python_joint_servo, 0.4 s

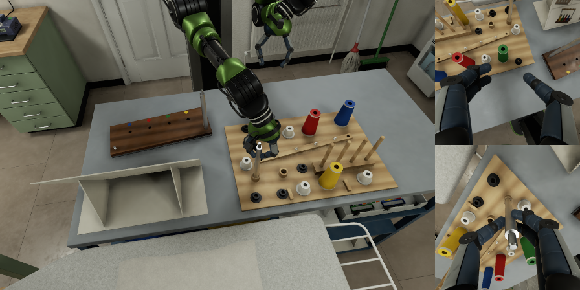R joints -14 56 31 22 -53 144, 788 -7 163, 0 0 -100, -74 -67 0, 6, tips 0 -10 145, 12 14 146, -12 12 146. L joints 4 1 131 56 -111 80, 492 124 262, 52 -24 -82, -42 -91 0, 54, tips 0 36 145, 12 -35 146, -12 -35 146. Torso joints 738. Base. Camera 1207 -209 813, -59 10 -80, 21 98 -4
right.servo_j([-0.249, 0.983, 0.535, 0.387, -0.918, 2.508])
right.gripper.move(0.006)
right.move_thumb(0.000, -0.010, 0.145)
right.move_index(0.012, 0.014, 0.146)
right.move_middle(-0.012, 0.012, 0.146)
left.servo_j([0.063, 0.012, 2.292, 0.977, -1.939, 1.399])
left.gripper.move(0.054)
left.move_thumb(0.000, 0.036, 0.145)
left.move_index(0.012, -0.035, 0.146)
left.move_middle(-0.012, -0.035, 0.146)
torso.move(0.738)
base.move(0.000, 0.000, 0.000)

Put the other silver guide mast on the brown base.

right.servo_j([-0.251, 0.977, 0.558, 0.382, -0.932, 2.517])
right.gripper.move(0.000)
right.move_thumb(0.000, 0.005, 0.137)
right.move_index(0.012, 0.002, 0.141)
right.move_middle(-0.012, -0.001, 0.141)
left.servo_j([0.065, 0.005, 2.287, 0.975, -1.933, 1.388])
left.move_index(0.012, -0.035, 0.147)
left.move_middle(-0.012, -0.036, 0.146)
torso.move(0.741)
